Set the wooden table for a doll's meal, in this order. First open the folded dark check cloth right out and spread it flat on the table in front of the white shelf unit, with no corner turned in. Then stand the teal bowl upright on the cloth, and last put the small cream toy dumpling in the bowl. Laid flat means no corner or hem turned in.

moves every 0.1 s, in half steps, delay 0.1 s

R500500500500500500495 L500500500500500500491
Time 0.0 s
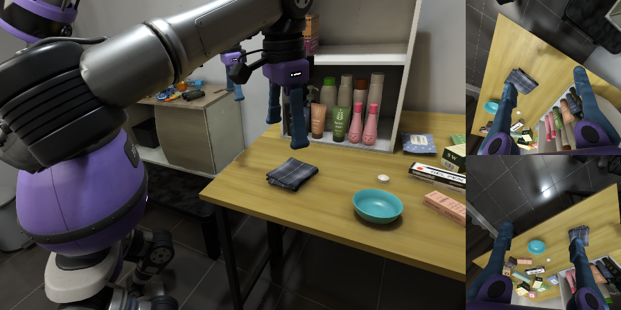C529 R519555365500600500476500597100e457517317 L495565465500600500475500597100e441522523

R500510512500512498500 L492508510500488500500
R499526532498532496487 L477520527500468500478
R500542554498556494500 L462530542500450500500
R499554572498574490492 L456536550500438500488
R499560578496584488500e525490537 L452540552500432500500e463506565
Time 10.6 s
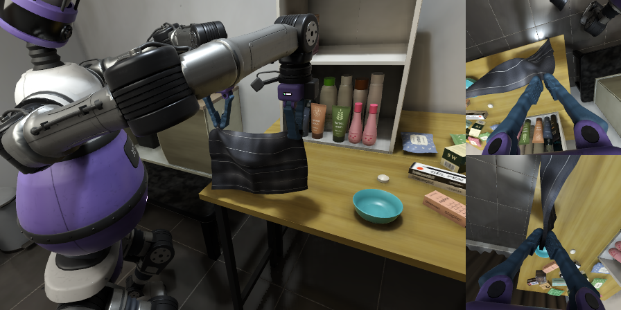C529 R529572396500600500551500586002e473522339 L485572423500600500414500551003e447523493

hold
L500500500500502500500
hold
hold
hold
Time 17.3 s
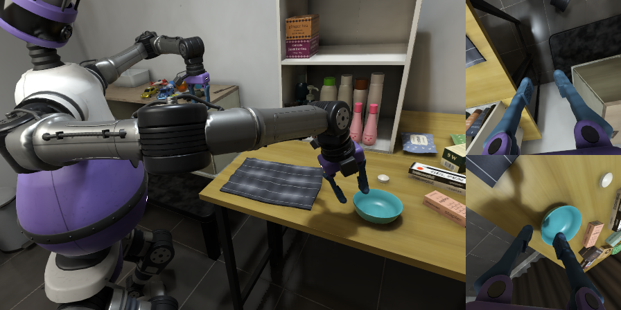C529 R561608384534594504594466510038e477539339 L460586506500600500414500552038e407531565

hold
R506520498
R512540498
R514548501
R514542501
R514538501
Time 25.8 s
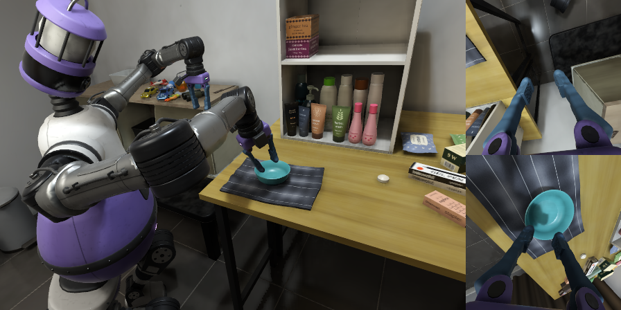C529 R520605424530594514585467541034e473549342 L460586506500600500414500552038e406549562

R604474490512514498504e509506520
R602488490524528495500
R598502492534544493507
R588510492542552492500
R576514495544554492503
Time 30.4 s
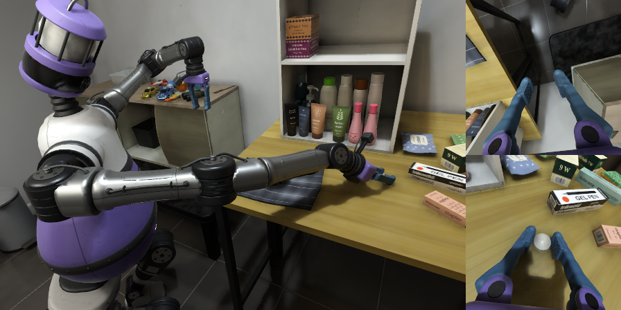C529 R599624420582553522526500403028e482583376 L460586506500600500414500552038e406549562

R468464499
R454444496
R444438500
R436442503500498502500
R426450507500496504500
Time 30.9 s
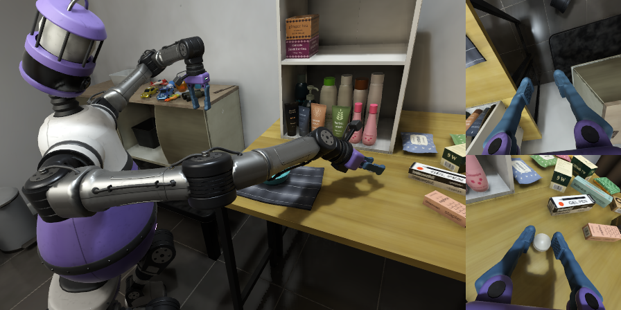C529 R587611420582553522526500403030e481569356 L460586506500600499414500552038e406549562

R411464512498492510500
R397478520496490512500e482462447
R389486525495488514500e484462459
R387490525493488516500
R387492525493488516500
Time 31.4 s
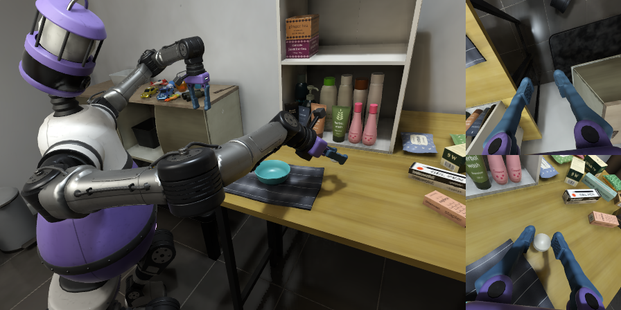C529 R559604425574562527534499406030e477560342 L460586506500600500414500552038e406549562

R389492527495488514500
R389490525495488514500e487476481
R389492525495488516500e487472485
R397502524493488514500e492480494
R413516520496490512500e496490498
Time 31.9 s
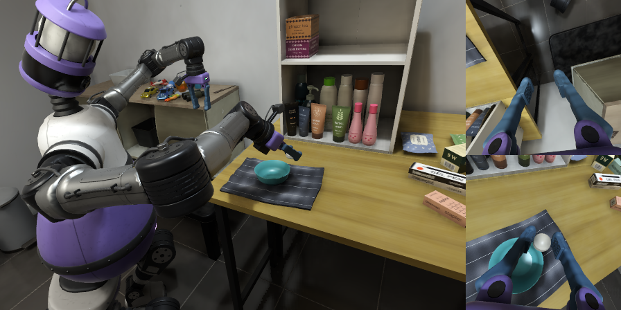C529 R529603431563571531544500410028e473554338 L460586506500600500414500552038e406549562

R441536514498494508500
R470552507498496506500
R490558504
R496556502
R498546502
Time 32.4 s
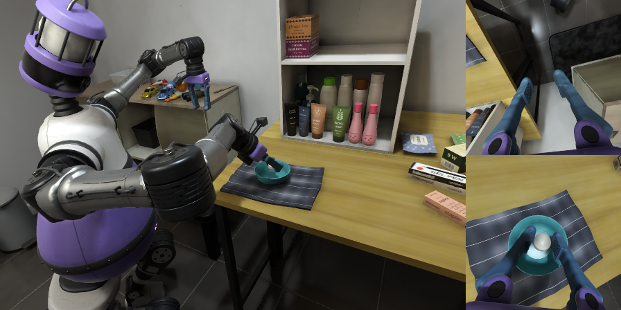C529 R521616433559575532547500412028e475559338 L460586506500600500414500552038e406549562

R500530500
R500514500
hold
hold
hold
R500500500500500500515
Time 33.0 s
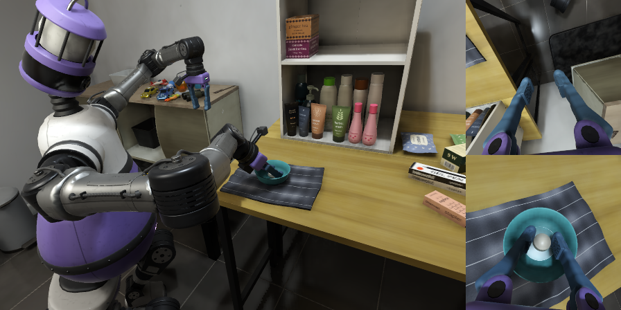C529 R521620433559574532547500412028e475561339 L461586506500600500414500552038e406549562

hold
hold
hold
R498488498
R494464498e492476494
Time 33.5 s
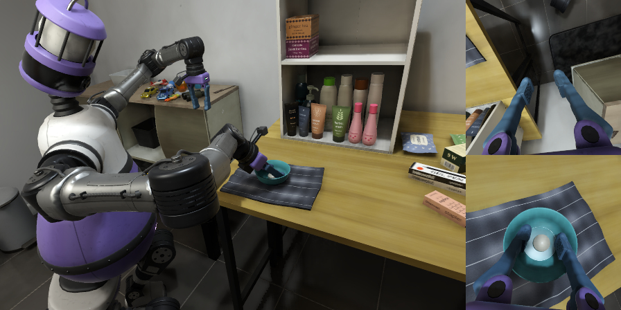C529 R520620433559575532547500412043e475561338 L461586506500600500414500552038e406549562

R490440492e487464487
R487424481e479460475
R482424459498500506506
R475438429494500512500
R470452405491500518512
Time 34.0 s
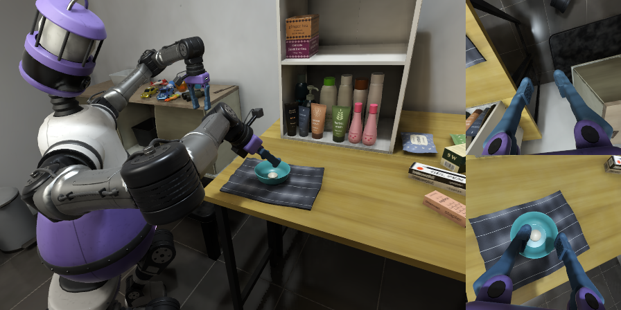C529 R516601424556577530547500412045e468552329 L461586506500600499414500552038e406549562

R468462391489500520500
R467466389489500520506
R467468387489500520500e439506429
R469468389489500520505
R468470391489500520500
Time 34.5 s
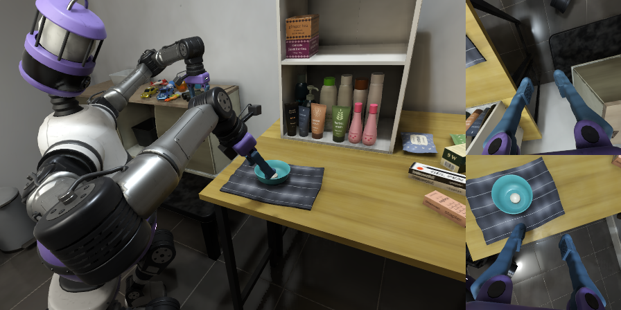C529 R507591393542588523548501412066e452554308 L460586506500600499414500552038e406549562

R472474403489500518504
R479478423491500516500
R486486449494500512500
hold
R500500494
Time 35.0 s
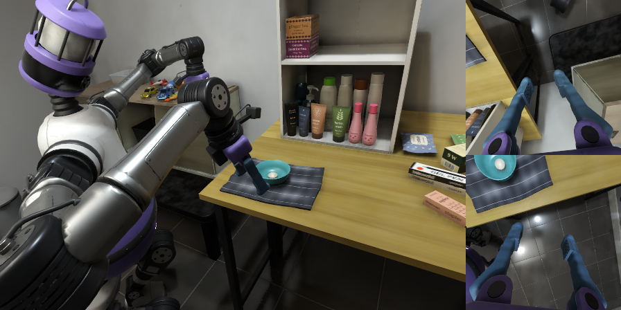C529 R502586376531593518548501412070e444557301 L460586506500600500414500552038e406549562

hold
hold
hold
hold
hold
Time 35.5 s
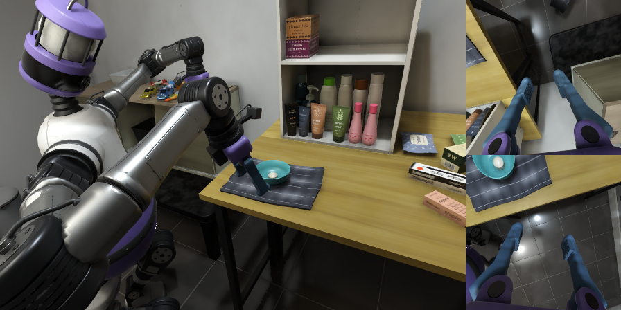C529 R502586376531593517548500412070e444557301 L461586506500600500414500552038e406549562

hold
hold
hold
hold
hold
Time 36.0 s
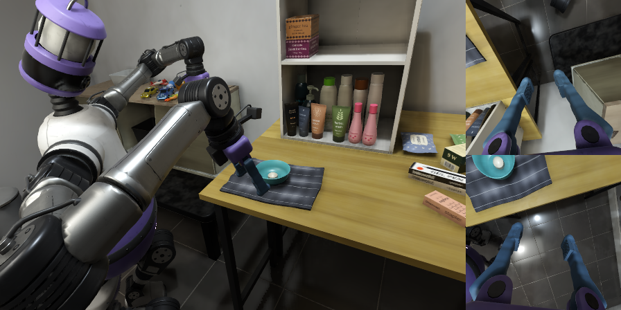C529 R502586376531593517548500412070e444557301 L461586506500600500414500552038e406549562

done
